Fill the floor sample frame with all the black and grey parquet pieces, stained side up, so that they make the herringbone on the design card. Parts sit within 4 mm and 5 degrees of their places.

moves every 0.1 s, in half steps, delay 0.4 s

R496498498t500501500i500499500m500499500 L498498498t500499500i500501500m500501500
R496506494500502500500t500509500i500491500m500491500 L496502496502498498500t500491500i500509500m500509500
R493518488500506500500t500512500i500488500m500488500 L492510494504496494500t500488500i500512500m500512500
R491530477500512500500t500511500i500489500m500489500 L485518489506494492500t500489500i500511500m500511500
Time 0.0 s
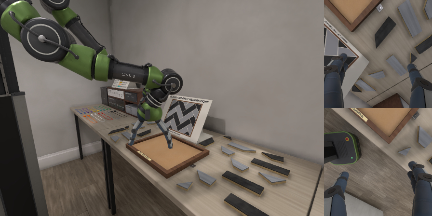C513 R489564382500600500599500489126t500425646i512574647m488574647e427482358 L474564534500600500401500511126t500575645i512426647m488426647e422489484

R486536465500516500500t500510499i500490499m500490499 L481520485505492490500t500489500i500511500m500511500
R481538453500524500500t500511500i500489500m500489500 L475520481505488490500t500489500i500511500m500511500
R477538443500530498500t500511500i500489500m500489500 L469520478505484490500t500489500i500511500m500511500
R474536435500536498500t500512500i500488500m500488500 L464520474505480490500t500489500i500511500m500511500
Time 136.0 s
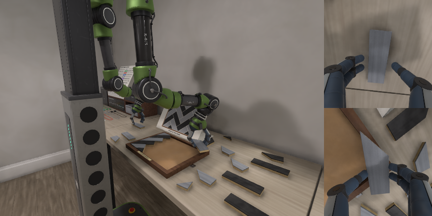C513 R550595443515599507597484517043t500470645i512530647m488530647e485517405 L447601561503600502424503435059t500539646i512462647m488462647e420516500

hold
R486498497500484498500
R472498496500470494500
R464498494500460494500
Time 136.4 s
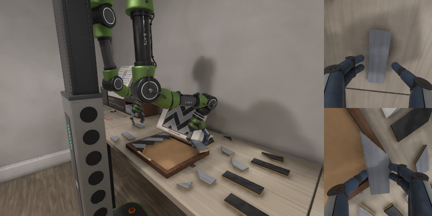C513 R549595443515599507597484520043t500470645i512530647m488530647e483517404 L447601561503600502424503435059t500539646i512462647m488462647e420516500

R462496494498458496500
R464496496496458498500
R464498496496458498500
R466500496496460496500
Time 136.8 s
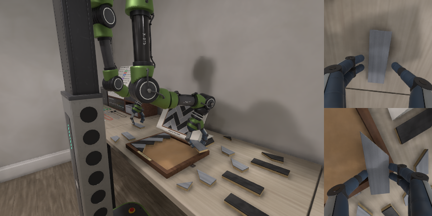C513 R547595443516598508595483528043t500470645i512530647m488530647e481517403 L447601561503600502424503435059t500539646i512462647m488462647e420516500

R464500496498458498500
R464500496496458500500
R464500498494458500500
R464500498494458500500
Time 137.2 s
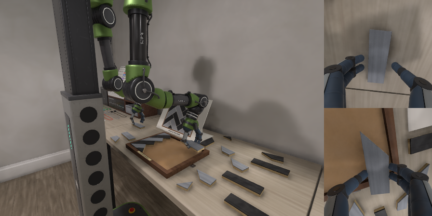C513 R541594443516598510584481551043t500470645i512530647m488530647e477517400 L447601561503600502424503435059t500539646i512462647m488462647e420516500

R464500496496458498500
R464500496496458500500
R464498498496460500500
R466498500494460504500
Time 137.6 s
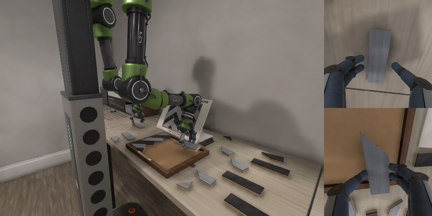C513 R535595442513598512568482571043t500470645i512530647m488530647e473516396 L447601561503600502424503435059t500539646i512462647m488462647e420516500

R466498500492458504500
R466498500490458505500
R464496500492458504500
R464496500492458504500
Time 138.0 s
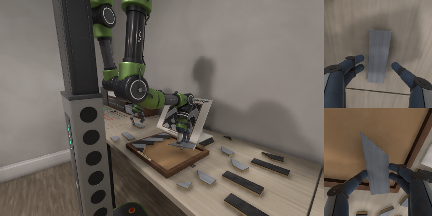C513 R527595442510599512544485588043t500470645i512530647m488530647e471516392 L447601561503600502424503435059t500539646i512462647m488462647e420516500

R466498500494458504500
R466500500494458502500
R466500502496458502500
R466500502496458502500
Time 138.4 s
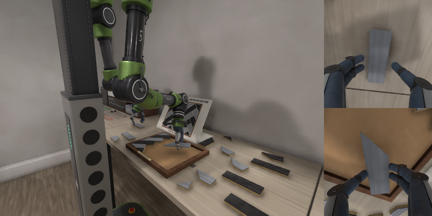C513 R522595442505600509524490597043t500470645i512530647m488530647e472515389 L447601561503600502424503435059t500539646i512462647m488462647e420516500

R466500504494458502500
R464500502496458502500
R462500502498458500500
R462498500500458500500
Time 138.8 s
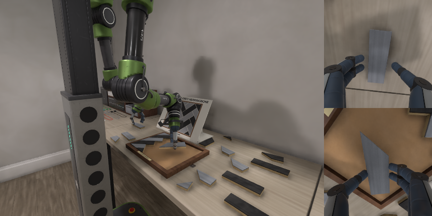C513 R515594443501600505494495600043t500470645i512530647m488530647e473515385 L447601561503600502424503435059t500539646i512462647m488462647e420516500

R464498502502458500500
R466496500500458502500
R466498500500458502500
R466498502500458500500
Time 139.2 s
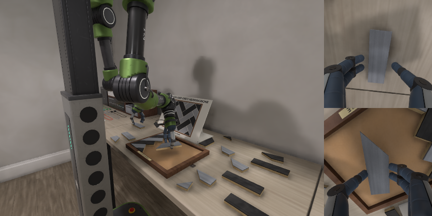C513 R509595443499600503469497595043t500470645i512530647m488530647e475514382 L447601561503600502424503435059t500539646i512462647m488462647e420516500

R464498502502458500500
R462498502502458502500
R462498502502458502500
R462500504504458504500
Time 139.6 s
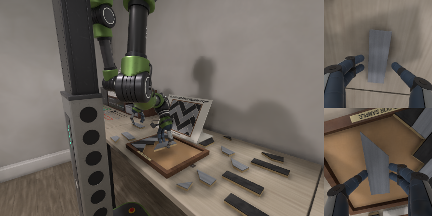C513 R504594444498600502448497585043t500470645i512530647m488530647e478513377 L447601561503600502424503435059t500539646i512462647m488462647e420516500

R464500504506458506500
R464500504507458510500
R464500504507458512500
R462500504507458514500
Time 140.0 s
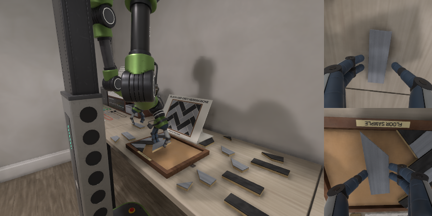C513 R496594445497600503425496567043t500470645i512530647m488530647e482512373 L447601561503600502424503435059t500539646i512462647m488462647e420516500

R464500502507458514500
R466500504507460514500
R468502506505462514500
R472504506503466512500
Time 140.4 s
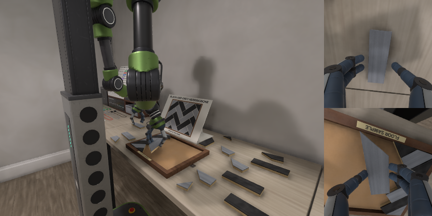C513 R490594446490599505411489545043t500470645i512530647m488530647e486511370 L447601561503600502424503435059t500539646i512462647m488462647e420516500

R478506503503472510500
R484506503502480508500
R488506501502488506500
R492506500
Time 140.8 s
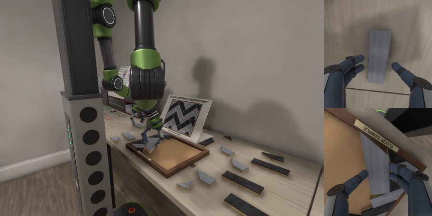C513 R484595447481598504404481521043t500470645i512530647m488530647e489509367 L447601561503600502424503435059t500539646i512462647m488462647e420516500

R496504500500496500500
R498502498500498500500
R500500498
hold
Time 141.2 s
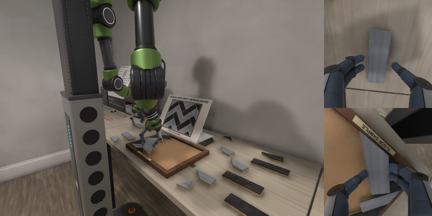C513 R481596447476597503403476510043t500470645i512530647m488530647e489509367 L447601561503600502424503435059t500539646i512462647m488462647e420516500

hold
hold
R500504498
R500510496
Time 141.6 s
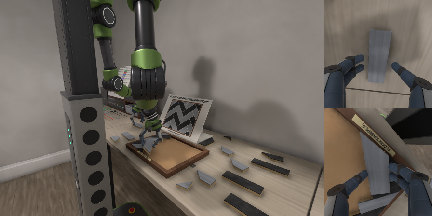C513 R481596447476597502403476508043t500470645i512530647m488530647e489509367 L447601561503600502424503435059t500539646i512462647m488462647e420516500

R500518496498500498500
R500522496
R500522498
R500518498
hold
R500504498
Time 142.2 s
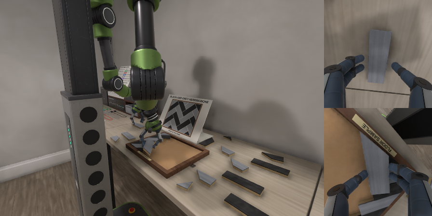C513 R481598447476597502403476509043t500470645i512530647m488530647e489509367 L447601561503600502424503435059t500539646i512462647m488462647e420516500

hold
hold
hold
Rt500504499i500496499m500496499
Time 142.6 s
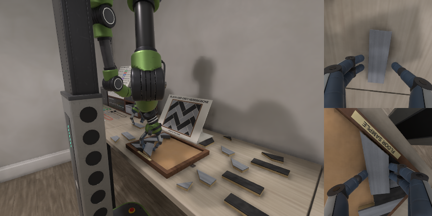C513 R481601447477597501403477509043t500470645i512530647m488530647e489510369 L447601561503600502424503435059t500539646i512462647m488462647e420516500

Rt500499500i500499500m500499500
Rt500498500i500502500m500502500
Rt500498500i500503500m500503500
Rt500497500i500505500m500505500
Rt500493500i500507500m500507500
Ri500505500m500505500
hold
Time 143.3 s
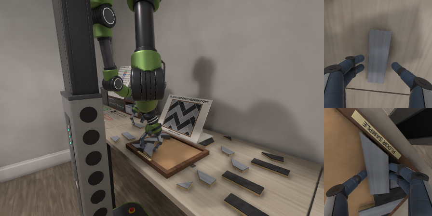C513 R481602447477597501403477509046t500468645i512531647m488531647e489510369 L447601561503600502424503435059t500539646i512462647m488462647e420516500

hold
hold
hold
hold
